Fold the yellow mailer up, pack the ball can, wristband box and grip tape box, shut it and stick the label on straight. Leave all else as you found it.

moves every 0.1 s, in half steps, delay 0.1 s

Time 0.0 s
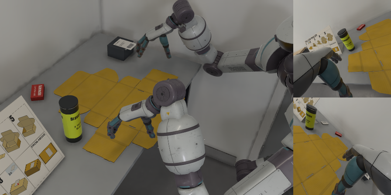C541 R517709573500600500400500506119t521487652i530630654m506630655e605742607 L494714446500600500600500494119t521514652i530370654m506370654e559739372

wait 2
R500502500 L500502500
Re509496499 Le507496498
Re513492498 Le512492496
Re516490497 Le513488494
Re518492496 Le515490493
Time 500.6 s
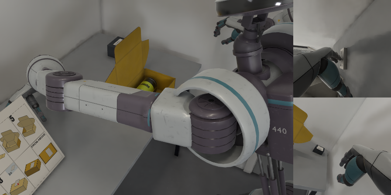C541 R602698600463586536438449560031t521532653i530584655m506584654e710590519 L379745488523572435592505539119t521516651i530368652m505368654e440661440

L500500500
Li502500500
hold
hold
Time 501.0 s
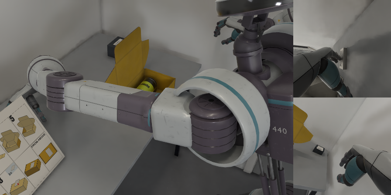C541 R602698600463586536438449560031t521532653i530584655m506584654e710590519 L379746488523573435592506539119t521516651i529367652m505368654e441661440

Li501501500
hold
Li501500500
L500502500
L500506500
hold
Li502501501
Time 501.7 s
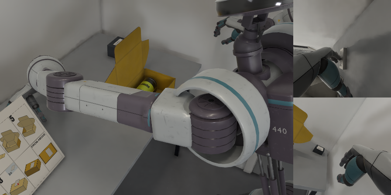C541 R602698600463586536438449560031t521532653i530584655m506584654e710590519 L379746488523573435592506539119t522516651i529367652m505368654e441661441

L502504501
hold
L505504504
L510504508i503502501
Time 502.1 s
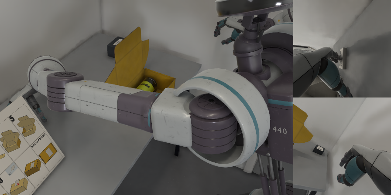C541 R602698600463586536438449560031t521532653i530584655m506584654e710590519 L379746488522573435592507539119t522516651i529367652m505368654e441661441

L517504512i503503501
L522504516
L519504513i502505501
L510504508
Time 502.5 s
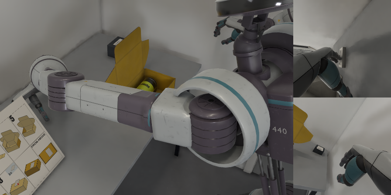C541 R602698600463586536438449560031t521532653i530584655m506584654e710590519 L382746490522573435592507539119t522516651i530365651m505368654e441662442

Li502505502
Li502505502
Li503506503
L498490499504496499500t500503498i503502500m500497498
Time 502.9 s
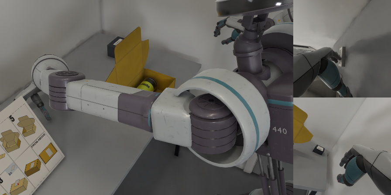C541 R602698600463586536438449560031t521532653i530584655m506584654e710590519 L383746491522573435592507539119t522516651i530367652m505368654e442662442

L495466496510488502500t500508496i503497497m500493496
L487460495515480505500t500510493i501490492m500490493
L481476493520474509500t505512492i498486491m500489492
L479496494519472511500t500511493i498486491m500489492
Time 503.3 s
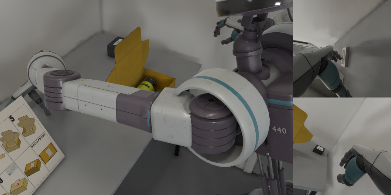C541 R602698600463586536438449559031t521532653i530584655m506584654e710590519 L382741491525577442588507547119t522523648i532365649m505361650e439659439

L472500494519472511500t497507496i498491495
L472502496519472511500t497504497
L472500496519472511500t499501499
L482498498516480510500
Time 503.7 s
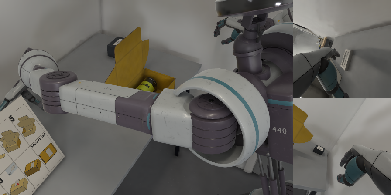C541 R602698600463586536438449560031t521532653i530584655m506584654e710590519 L377741491528587460576505565119t521533641i530351641m505351642e438659436

L492498499507490505500
hold
hold
Le498492499
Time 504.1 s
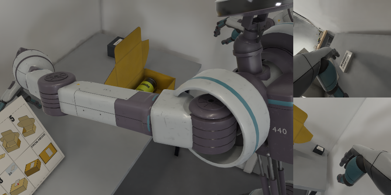C541 R602698600463586536438449560031t521532653i530584655m506584654e710590519 L374741491529590468569503572119t522533641i530351641m505350642e437659435

Le497484503
Le500476506
Le500470511
Le502468513
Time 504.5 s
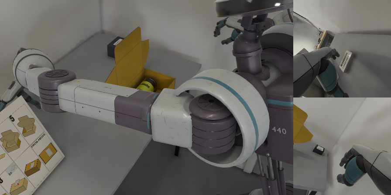C541 R602698600463586536438449560031t521532653i530584655m506584654e710590519 L374741491529590468569504572119t522533641i530351641m505350642e437656436

Le502472513
Le503470514
Le505470515
Le506470517
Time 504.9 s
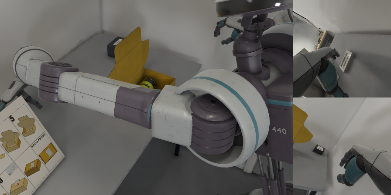C541 R602698600463586536438449560031t521532653i530584655m506584654e710590519 L374741491528590468569504572119t522533641i530351641m505350642e437650439

Le508472518
Le510472521
Le510474521
Le511476521
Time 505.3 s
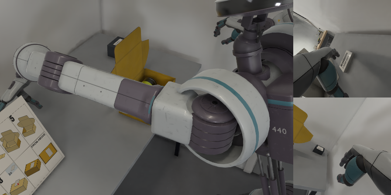C541 R602698600463586536438449560031t521532653i530584655m506584654e710590519 L374741491529590468569504572119t522533641i530351641m505350642e439644443

Le513476522
Le513480522
hold
hold
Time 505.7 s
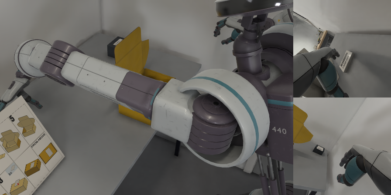C541 R602698600463586536438449560031t521532653i530584655m506584654e710590519 L374741491529590468569504572119t522533641i530351641m505350642e442639448

hold
L490502498507492505500
L481504495512482509500e487514478
L477506494516478510500
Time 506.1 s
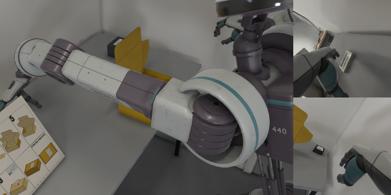C541 R602698600463586536438449560031t521532653i530584655m506584654e710590519 L373741491528591470567503574119t522533641i530351641m505350642e441639448

L477510494516478510500e484520469
L478508496516478510500
L481512493514478509500e486522469
L482512496514480509500
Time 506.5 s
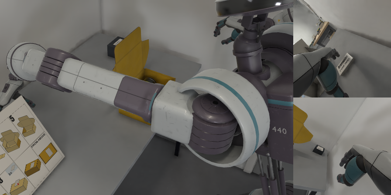C541 R602698600463586536438449559031t521532653i530584655m506584654e710590519 L368743491525596485554499584119t522533641i530351641m505350642e438643442

L482512496514480507500e487520472
L487508500511488506500
hold
hold
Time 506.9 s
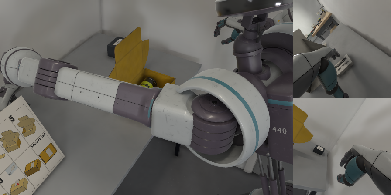C541 R602698600463586536438449560031t521532653i530584655m506584654e710591519 L365745490521598497543494590119t522533641i530351641m505350642e436647437

L502500501
hold
L500502500
L501512504
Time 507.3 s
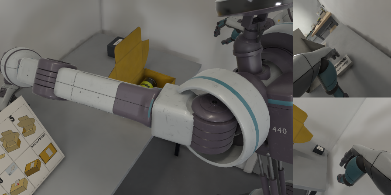C541 R602698600463586536438449560031t521532653i530584655m506584654e710590519 L365745491520598497543494590119t522533641i530351641m505350642e436646436

L504522508e509532510
L507524511
L507518511
L509510516
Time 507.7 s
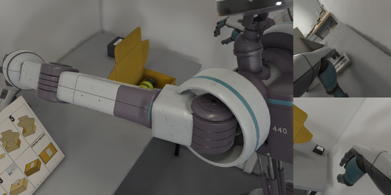C541 R602698600463586536438449560031t521532653i530584655m506584654e710590519 L365748492521598497543493590119t522533641i530351641m505350642e437651438

L510502519
L516500525500502500500
L521500529500506500500
L528500534500510500500
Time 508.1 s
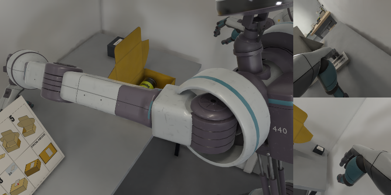C541 R602698600463586536438449560031t521532653i530584655m506584654e710590519 L368750496520598497544493590119t522533641i530351641m505350642e439653441

L535498538500510500500
L541498540500510500500
L544498542500512500500
L548500543500512500500e502482511
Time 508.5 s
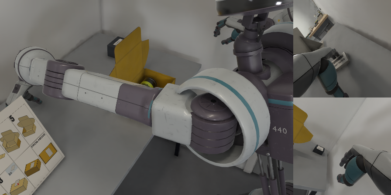C541 R602698600463586536438449560031t521532653i530584655m506584654e710590519 L375750504520598496550494586119t522533641i530351641m505350642e440651443

L550500544500512500500
L552500544501514498500
L549496546501514498500
L551500542500512500500
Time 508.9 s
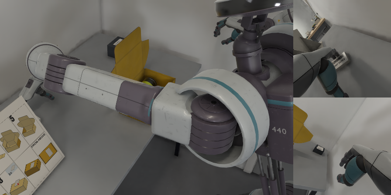C541 R602698600463586536438449560031t521532653i530584655m506584654e710590519 L386749513519598494558494581119t522533641i530351641m505350642e441648446

L550502537500510500500e511488517
L547500534500510500500
L543500528501510498500
L536500524501508498500
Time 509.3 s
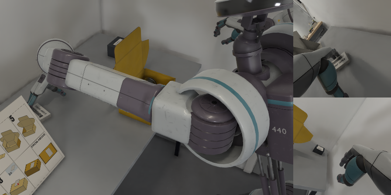C541 R602698600463586536438449560031t521532653i530584655m506584654e710590519 L396749521518598492565494576119t522533641i530351641m505350642e443646450

L526498516500506500500
L514500509500504500500
L505500504
hold
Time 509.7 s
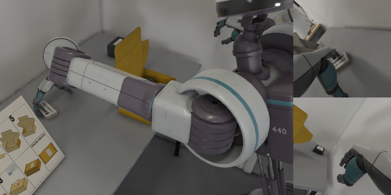C541 R602698600463586536438449560031t521532653i530584655m506584654e710590519 L402749525518598491569494572119t522533641i530351641m505350642e444645451

hold
L495478496502508501500t500498501i500503502m500502502
L492460493502516501500t500494503i500506504m500506504e481456476
L491462490502522501500t500491506i500509507m500509507
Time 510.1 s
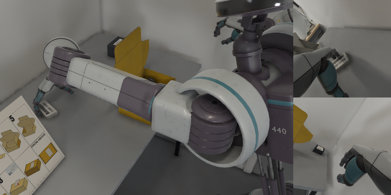C541 R602698600463586536438449560031t521532653i530584655m506584654e710591519 L402748525518598491570494571119t522533641i530351641m505351642e443644450

L495480490502528501500t500489506i500511507m500511507
L495490492502532501500i500511507m500511507
L492488493504532501500t500496502i500506503m500505503
L493492489504532501500t500497502i500504502m500504502
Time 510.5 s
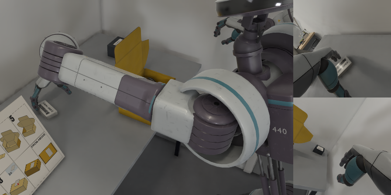C541 R602698600463586536438449560031t521532653i530584655m506584654e710591519 L400742523515598489583493555119t521521647i530363650m505363650e439636443

L493490489504534501500t500502500i500501501m500501500
L495492490504534501500t500500499i500505502m500504501e477494451
L495492490504532501500t500499501i500501501m500501501
L493496489504532501500t500497501i500502500m501500500
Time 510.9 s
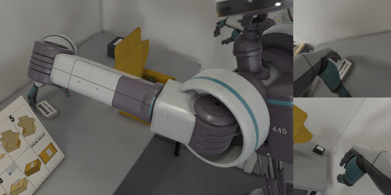C541 R602698600463586536438449559031t521532653i530584655m506584654e710591519 L399740521511599488594494532119t521520648i530367652m505366652e434632434

L495500490503534499500t500492503i500504501m500501500
L496498492504534499500t500499500i500499499m500499500
L496496492504532501500t500499500i500499500m500501500
L496498492504532501500t500494501i500503501m500502500
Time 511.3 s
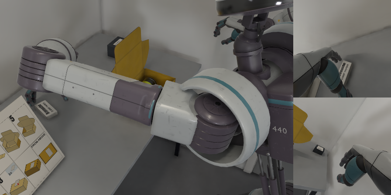C541 R602698600463586536438449560031t521532653i530584655m506584654e710591519 L398740519507599487599493508119t522515650i530371653m506367653e430630425

L495500492504530501500t500502500i500498499m500499500
L495502492504530501500t500497501i500501500m500501501e484514451
L496502494504530501500t500505499i500496498m500498500
L495504492504530499500i500498500
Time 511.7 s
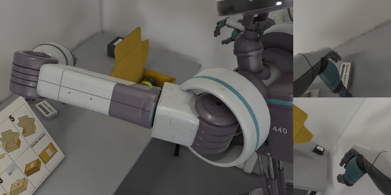C541 R602698600463586536438449560031t521532653i530584655m506584654e710590519 L397739518503599488599495484119t521515650i530369652m506367653e428630417

L496500494504530499500
L496504492504530501500t500501500i500499500
L496506492504530501500
L496506494504530501500
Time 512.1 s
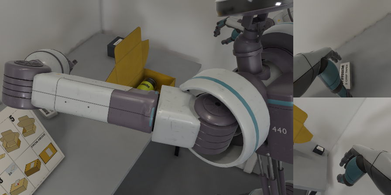C541 R602698600463586536438449560031t521532653i530584655m506584654e710590519 L396740516500599490592496462119t521517650i530367652m506366653e425631409

L496506494504530501500e494496470
L495506496504530499500
L495506496503530499500
L497506497504532501500
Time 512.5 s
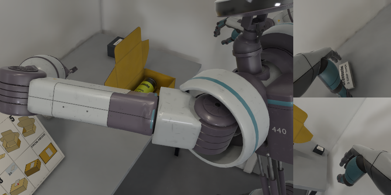C541 R602698600463586536438449560031t521532653i530584655m506584654e710591519 L395741515497600492581498442119t521517650i530367652m506366653e424631402

L499508497504528501500
L497506497502518501500e497514480
hold
L500502500
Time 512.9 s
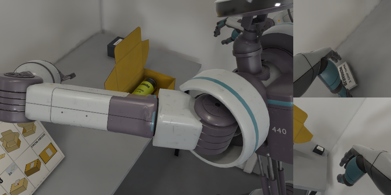C541 R602698600463586536438449560031t521532653i530584655m506584654e710591519 L394742515494600495569500427119t521517650i530367652m506366653e423632397

hold
hold
hold
L495516502
L492530505500498500500
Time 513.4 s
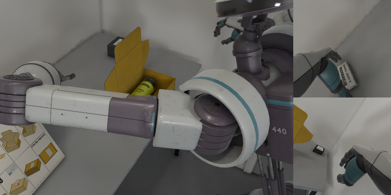C541 R602698600463586536438449560031t521532653i530584655m506584654e710591519 L394743515495600495568500427119t521517650i530367652m506366653e423633397

L494532504
L499520504
L500510500
hold
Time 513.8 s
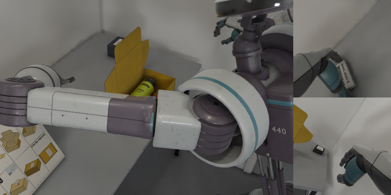C541 R602698600463586536438449560031t521532653i530584655m506584654e710590519 L393748516495600495569500428119t521517650i530367652m506366653e423636399

hold
Lt500497502i500503502m500503502
Lt500495502i500504502m500505502
Lt500495502i500506502
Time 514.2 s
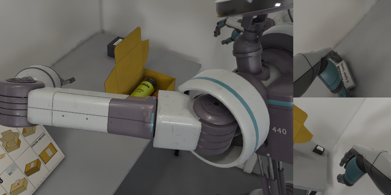C541 R602698600463586536438449560031t521532653i530584655m506584654e710591519 L393748516495600495569500427119t521517650i530367652m506367653e423637399

Lt500496502i500506502m500505501
L500500500i500504500m500505500
Lt500498501m500505500
Lt500495501i500499499m500504500
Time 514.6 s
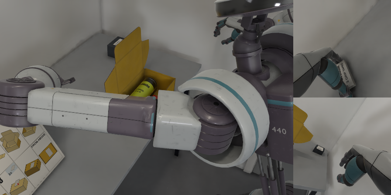C541 R602698600463586536438449560031t521532653i530584655m506584654e710591519 L393748516495600495569500428116t522512652i530378656m506373655e423637399

Lt500495500m500505500
Lt499500500i500491498m500505500
Lt500502500m500505500
Lm500505500
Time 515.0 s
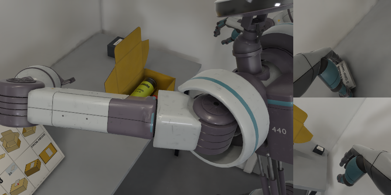C541 R602698600463586536438449560031t521532653i530584655m506584654e710591519 L393748516495600495569500428108t521508653i529380656m506379655e423637399

Lm500505500
Lm500505500
Lm500505500
Lt500496501i500499500m500501500
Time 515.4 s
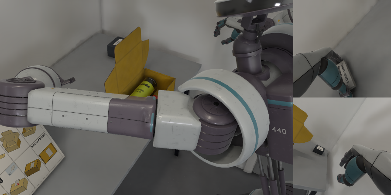C541 R602698600463586536438449560031t521532653i530584655m506584654e710591519 L393749516495600495569500428111t521510653i529374655m506385655e423637399

Lt500489503i500504501m500501500
Lt500483504i500508502m500503500
Lt500483503i500509502m500506500
L500500500t499487502m500508499
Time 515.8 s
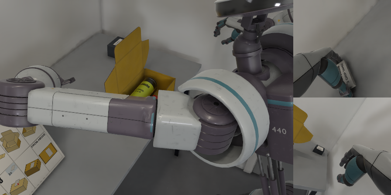C541 R602698600463586536438449560031t521532653i530584655m506584654e710591519 L393748516495600495569500428105t522506654i529378656m506384655e423637399

L500500500i500504501m500510500
L500498500m500511500
Lt499488502i500504501
hold
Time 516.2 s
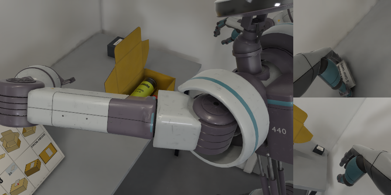C541 R602698600463586536438449560031t521532653i530584655m506584654e710591519 L393748516495600495569500428101t522504654i529381657m505384655e423637399

hold
hold
L500494500
L500486500e501486498
L502478501
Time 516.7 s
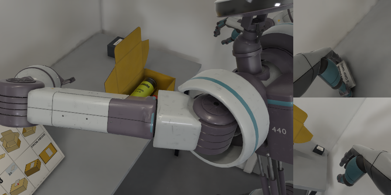C541 R602698600463586536438449560031t521532653i530584655m506584654e710591519 L393748516495600495569500428101t522504654i529381657m505384655e423636399

L506472502
L508468503
L507464505
L503476503
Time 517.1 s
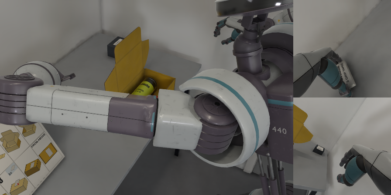C541 R602698600463586536438449560031t521532653i530584655m506584654e710591519 L394742516494600495569500428101t522504654i529381657m505384655e423633398

hold
hold
L518464498498498499500e500472494
L536428494497496503500t498488502m501509500
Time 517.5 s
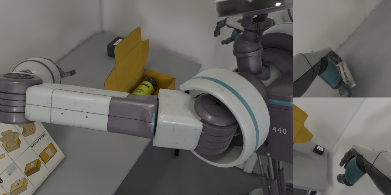C541 R602698600463586536438449560031t521532653i530584655m506584654e710590519 L394739516495600495569500428101t522504654i529381657m505384655e423632397

L547410487496496505500e503446480
L549420482494496504500
L551424478495496502500
L553434470495496502500e503456474
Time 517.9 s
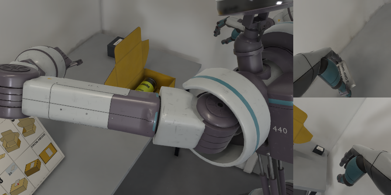C541 R602697600463586536438448559031t521532653i530584655m506584654e710590519 L403722514492599493571501430101t521504654i530382657m506384655e424621393

L552430468495496502500
L555430467492494504500
L559430462492494504500e506458477
L562438459495494502500
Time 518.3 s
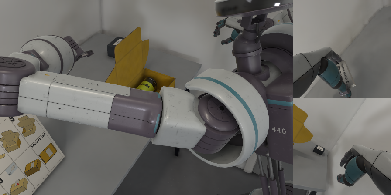C541 R602698600463586536438449559031t521532653i530584655m506584654e710591519 L414708507490599489573500432101t521504654i530382657m506384655e424613387

L564446459495494502500e508462477
L566454460493494502500
L573456458493494502500
L580462457493492502500e508470496
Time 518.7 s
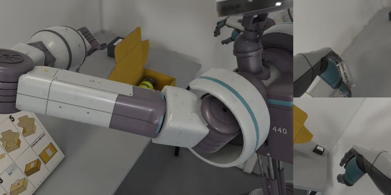C541 R602698600463586536438449559031t521532653i530584655m506584654e710590519 L427696498488598486576501435101t521504654i530382657m506384655e426606382

L583462454495492502500t500488502
L584464456495492502500e509466503
L584472456494492500500
L580476461494492500500e510470519
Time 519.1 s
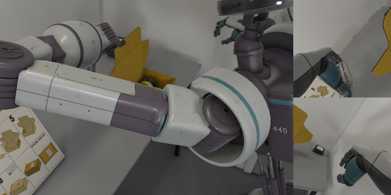C541 R602698600463586536438449560031t521532653i530584655m506584654e710591519 L444688488486598483579501439101t521504654i530382657m506384655e428600380

L575484470496498501500
L571494481497506501500
L578504501498512499500e507484545
L590510522499514497500
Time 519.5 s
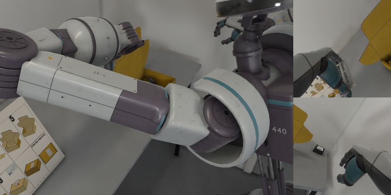C541 R602698600463586536438449560031t521532653i530584655m506584654e710590519 L460685482485597482580501440101t521504654i530382657m506384655e429596384

L597510544501516498500e512486596
L597510556501518498500
L590514563501518496500e523494606
L580518561501518496500t501489502
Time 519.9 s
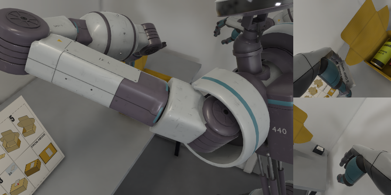C541 R602697600463586536438449560031t521532653i530584655m506584654e710590519 L480687490484597484572501431101t521504654i530382657m506384655e432593403

L564514553503520497500
L548514543503524497500e510510544
L537516539502528494500
L534516540502530494500
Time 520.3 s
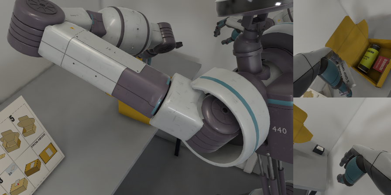C541 R602698600464586536438449560031t521532653i530584655m506584654e710590519 L495690501483598487561500421101t522504654i530382657m506384655e436594420

L531518539504530495500e499518515
L529518538504532495500
L526518535504532495500t498489502
L524520532504530495500e496518505
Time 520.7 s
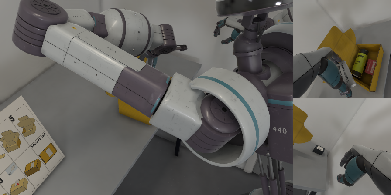C541 R602698600463586536438449559031t521532653i530584655m506584654e710590519 L502694510484598492542499409101t522504654i530382657m506384655e436597424

L521518531504530495500
L519518530503532497500
L518520528503532497500
L518522526502530494500
